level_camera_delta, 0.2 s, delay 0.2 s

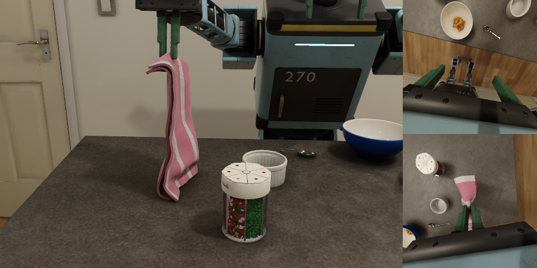R -59 118 743, -3 99 -13, -100 -2 7, 9. L 318 67 1008, 0 100 0, -100 0 5, 110. Camera 1291, 0 35 94, 100 0 0

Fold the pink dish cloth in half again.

R455551496500500502499 L500500500
